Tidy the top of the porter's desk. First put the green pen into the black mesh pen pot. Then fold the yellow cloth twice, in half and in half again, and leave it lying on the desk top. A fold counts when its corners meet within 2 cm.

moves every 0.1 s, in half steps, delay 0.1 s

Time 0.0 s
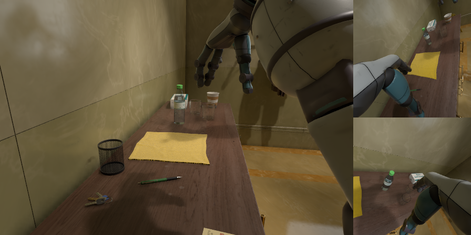C516 R564509531500600500442500581119t521486652i530630654m506630655e684496538 L530519391500600500558500419119t521514652i530370654m506370654e563547294

hold
Li499500500m500502500
Li497500500m500524498
Li494500500m500554482
Li493500499m502567454
Lm503548448
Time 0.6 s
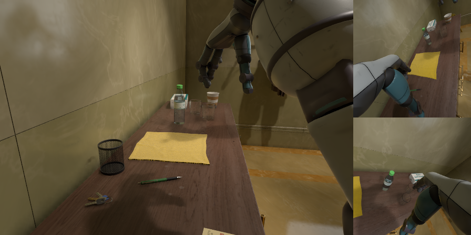C516 R564509531500600500442500581119t521486652i530630654m506630655e684496538 L530519391500600500558500419102t521514652i525371653m505411645e563547294

Lm502521463
hold
Lm500502492
Li499501500m500500494
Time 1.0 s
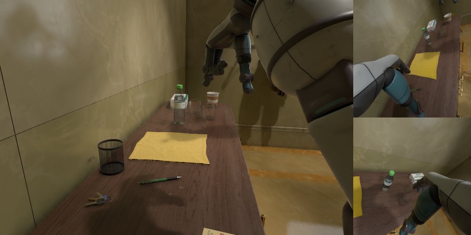C516 R564509531500600500442500581119t521486652i530630654m506630655e684496538 L530519391500600500558500419084t521514652i522374654m508445598e563547294

L492508501500502500500t500497501i499504500
L478522503500504500500t500493501i500507500
L463534504500508500500t500490501i500507499
L455542504500510500500t500489501i500507499
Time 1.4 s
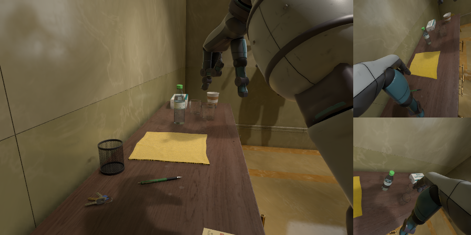C516 R564509531500600500442500581119t521486652i530630654m506630655e684496538 L527521391500600500556500417074t522509653i521383656m508445593e564547293

L451548506500510500500t500490500i500507499
L449550506501510502500t500490500i500508500
L449548506503510501500t500489500i500510496
L449548504503510501500t500490499i501511491e511502490
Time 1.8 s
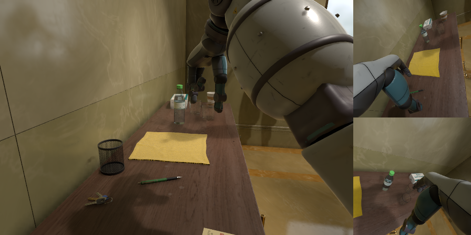C516 R564509531500600500442500581119t521486652i530630654m506630655e684496538 L517531392500600499550499413056t522496653i522393654m508445593e566549291

L449550504500510500500t500490493i502510485e508494493
L449550506500512500500t502490486i503509484
L450548508501512502500t502490483i502509490
L449548506501510502500t502494487i502509496
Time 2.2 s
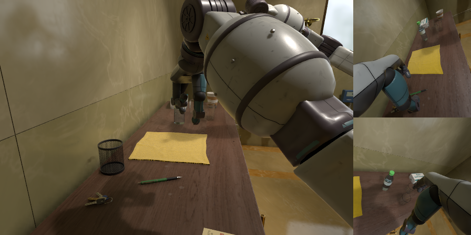C516 R564509531500600500442500581119t521486652i530630654m506630655e684496538 L506542394501600500542499409035t523481644i524408637m508445593e567548290

L449550504501510502500t500493492i501509499
L449550506501510502500t500492497i501505500
L449550506501510502500t500490499i500504500
L449550506501510502500t500492500
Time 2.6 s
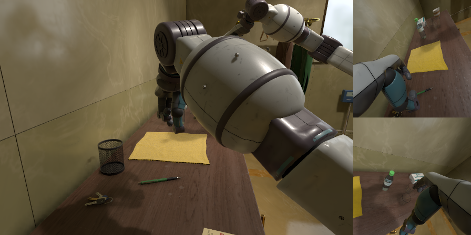C516 R564509530500600500442500581119t521486652i530630654m506630655e684496538 L495552395500600500535500406021t524472633i526417635m508445593e566549291

L451550506500510500500t500502499i500504499
L455552504500510500500t500499498i501508497m500501497e491490509
L458554506501508502500t500501500i500499500m500501500e492494507
L461556504501506502500t500497501m500500501e494498506
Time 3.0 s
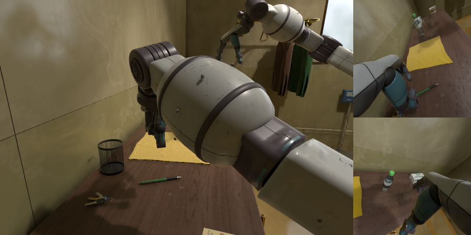C516 R564509531500600500442500581119t521486652i530630654m506630655e684496538 L485563396501600500528499404014t524468632i526423634m508446591e563548294

R500500500 L468552504501504502500t501500500i500498501m500500501
L472552503500504500500t500498500i500499500m500500501
L475544502
L482540502501502502500
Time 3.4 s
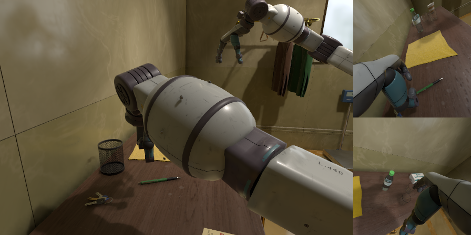C516 R564509531500600500442500581119t521486652i530630654m506630655e684496538 L478575397501600500524500403014t524467633i526419635m508446593e561548296

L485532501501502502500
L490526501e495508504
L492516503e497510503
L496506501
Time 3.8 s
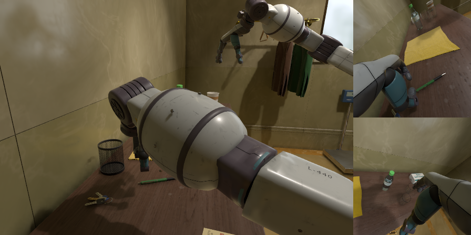C516 R564509531500600500442500581119t521486652i530630654m506630655e684496538 L475581397500600500523500403013t524466633i526419635m508446593e560549297

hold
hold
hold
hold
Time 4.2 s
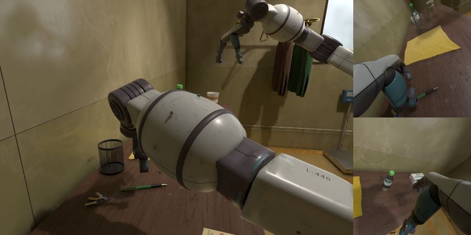C516 R564509531500600500442500581119t521486652i530630654m506630655e684496538 L475581397500600500523500403013t524466633i526419635m508446593e560549297

hold
L497504497
L484514489500502500500
L467528477500504500500
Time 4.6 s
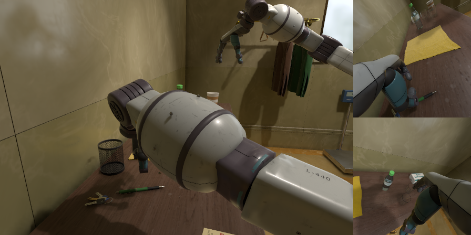C516 R564509531500600500442500581119t521486652i530630654m506630655e684496538 L475582397500600500523500403013t524466633i526419635m508446593e560549297

L455540471500504500500
L453548467500504500500
L467550475
L481550487
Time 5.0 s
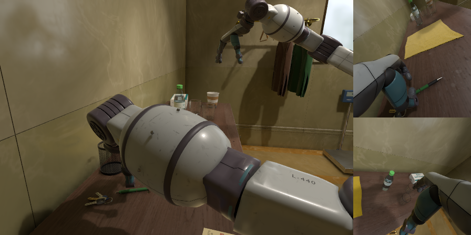C516 R564509531500600500442500581119t521486652i530630654m506630655e684496538 L466590391500600500520500402013t524466633i526419635m508446593e558550299

L492544496
L499534498
L500518500
hold
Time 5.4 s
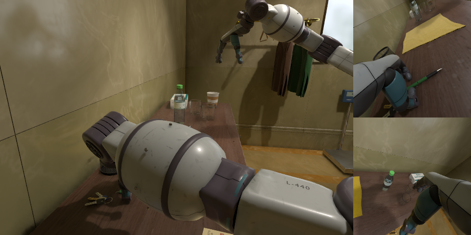C516 R564509531500600500442500581119t521486652i530630654m506630655e684496538 L464598390500600500520500402013t524466633i526419634m508446593e558550299

Lt500497500i500502501
Lt500496500i500504501
hold
Lt500502500i500504501
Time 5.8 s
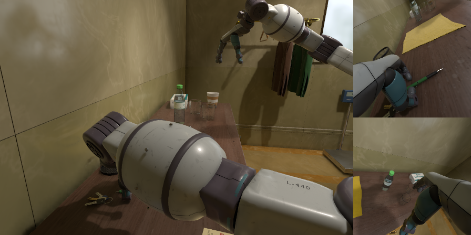C516 R564509531500600500442500581119t521486652i530630654m506630655e684496538 L464598390500600500520500402009t524463633i526421634m508446593e558550299

Li500504501
Li500504501
Li500504501
Li500504501
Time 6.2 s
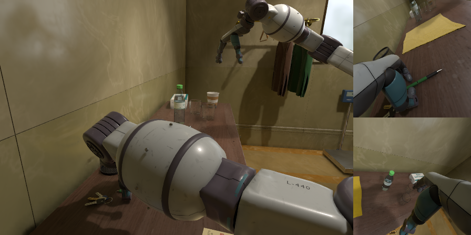C516 R564509531500600500442500581119t521486652i530630654m506630655e684496538 L464598390500600500520500402009t524465633i527426634m508446593e558551299

Li500504501
Li500504501
Li500504501
Li500504501
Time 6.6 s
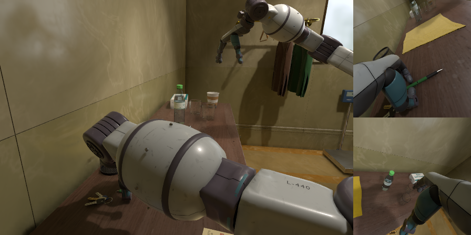C516 R564509531500600500442500581119t521486652i530630654m506630655e684496538 L464598390500600500520500402007t524465633i527430635m508446593e558551299

Li500504501
L501508497t500498500i500501500m500500499
Lt501494498i501503498m500500497
Lt501490497i501506496m500501496
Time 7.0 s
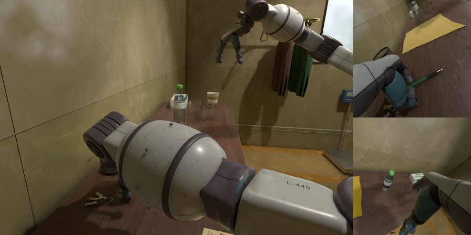C516 R564509531500600500442500581119t521486652i530630654m506630655e684496538 L464598390500600500520500402004t524464633i528434634m508446593e558551299

Lt501490497i501507497m500500496
Lt501493499i501505499m500500496
Lt501493498i501506499m500500496
Lt501491498i501507498m500500496
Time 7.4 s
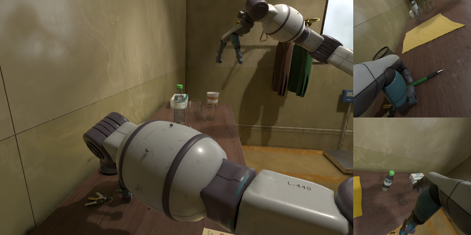C516 R564509531500600500442500581119t521486652i530630654m506630655e684496538 L464598390500600500520500402000t524460632i529436633m508446587e558551299

Lt501490497i501508497m500500496
L500502500
L498496501m501500496
L498488501
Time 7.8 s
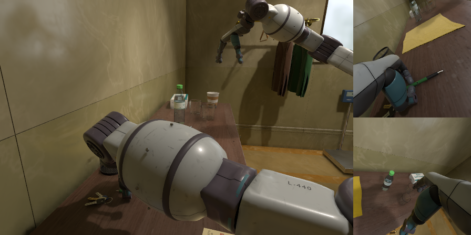C516 R564509531500600500442500581119t521486652i530630654m506630655e684496538 L465598390500600500520500402000t524460633i528437634m508446583e558551299

L500480500
L502470499m500499498e497494499
L500460500e496492501
L497444505500502506500e495494504
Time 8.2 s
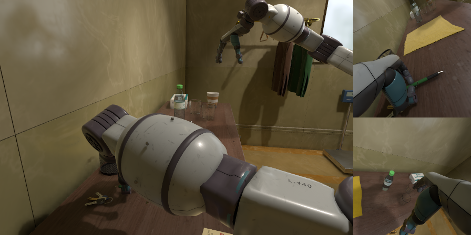C516 R564508531500600500442500581119t521486652i530630654m506630655e684496538 L464593390500600500520500402000t524460633i528437635m509446580e558550299

L494428513499506517500e497500503
L492422520499506528500e498500501
L489428525498506532500e501500497
L489434525499508534500e503500497
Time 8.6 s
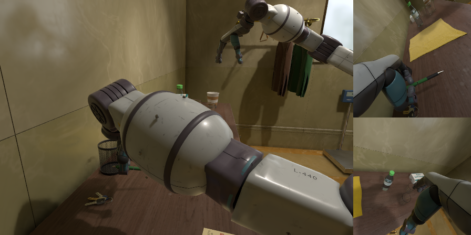C516 R564509531500600500442500581119t521486652i530630654m506630655e684496538 L462579393486599500517502401000t524460633i528437635m509445579e558550299

L487438525501508535500e503500495
L487438523501508535500e503502495
L487438523499508536500e501502497
L489440525499508536500e499500498
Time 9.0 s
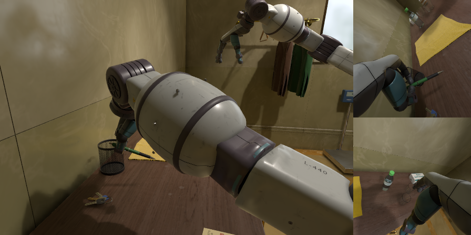C516 R564509531500600500442500581119t521486652i530630654m506630655e684496538 L458563398458591501509505401000t524460633i528437635m509445579e558550299

L487440525499508536500e504500499
L487442523499508536500e502500499
L487442523501508535500e502500499
L487446525501508535500
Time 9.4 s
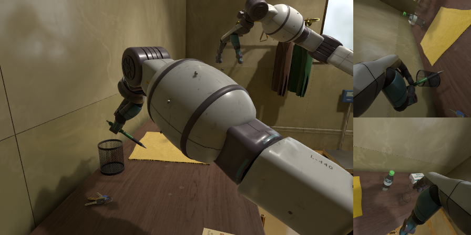C516 R564509531500600500442500581119t521486652i530630654m506630655e684496538 L455552403439579503503506400000t524460633i528437635m509445579e558550299

L485454526500508538500
L484464527500508538500
L481476525501508535500
L482484527501508535500
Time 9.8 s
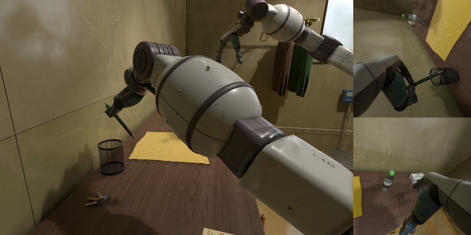C516 R564509531500600500442500581119t521486652i530630654m506630655e684496538 L450541409419558508494506400000t524460633i528437635m509445579e558550299

L480490528499508536500
L480490530499508536500
L482492527501508535500
L483492525501506534500
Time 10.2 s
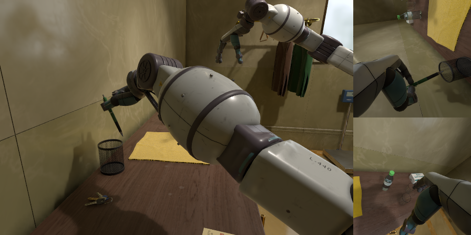C516 R564509531500600500442500581119t521486652i530630654m506630655e684496538 L445538415409539512489503401000t524460633i528437635m509445579e558550299

L485494520501506529500
L487494519501506523500
L490494514499504517500
L493496511500502513500
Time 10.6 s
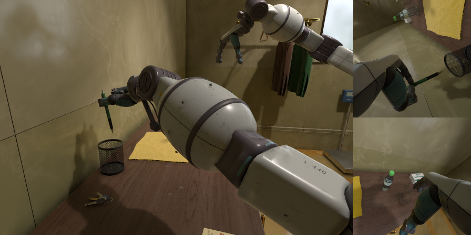C516 R564509531500600500442500581119t521486652i530630654m506630655e684496538 L442536419404521516484501401000t524460633i528437635m509445579e558551299

L497500503500502506500
hold
hold
hold
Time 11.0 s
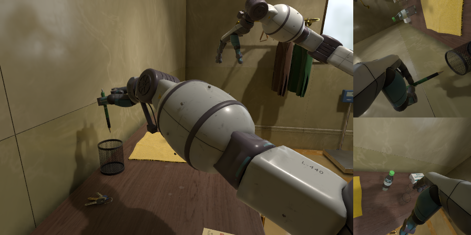C516 R564509531500600500442500581119t521486652i530630654m506630655e684496538 L441536420403517517483500401000t524460633i528437635m509445579e558551299

L505522503t502486493i502512493m500499500e504496492
L509546503t503484492i503513491e509498489
L509564503t503481491i503515490e511500488
L507572502
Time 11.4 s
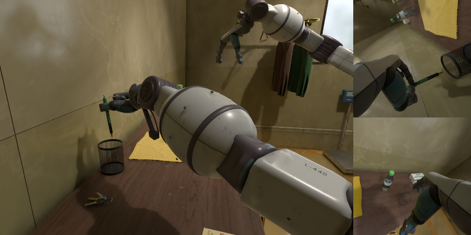C516 R564509531500600500442500581119t521486652i530630654m506630655e684496538 L443542420403517517483500401000t524460633i529437634m509444579e559551298

L503574501
L502570499
L503560501
L501552502
